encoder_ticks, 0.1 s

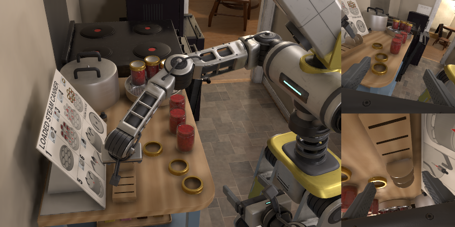R joints 86 4 -110 44 -97 102 -34, 541 -180 103, -16 -55 -82, 96 -28 0, 83. L joints 40 77 -73 125 -20 39 -108, 292 104 178, 0 -99 -17, -100 0 0, 94. Torso joints 485. Base. Camera 721 654 891, -30 -75 -59, -93 37 1
3031,2096,792,2554,944,3212,1661,83,2506,2923,1220,3473,1822,2487,821,94,485,0,0,2048

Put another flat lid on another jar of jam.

3012,2071,788,2501,936,3194,1635,83,2505,2923,1220,3472,1822,2487,819,94,485,0,0,2048
